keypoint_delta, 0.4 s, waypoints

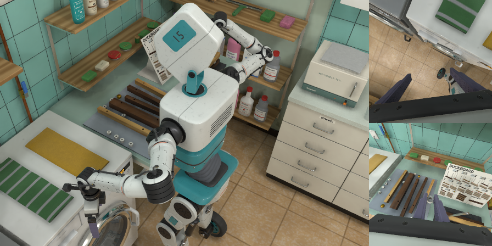R 52 1083 1634, -60 76 24, 38 0 93, 21. L -277 1307 771, 0 100 0, -9 0 100, 128. Base. Camera 2254, 3 71 71, 100 -5 0

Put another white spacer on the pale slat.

R549495584542500584543500535 L500500500 B500500500
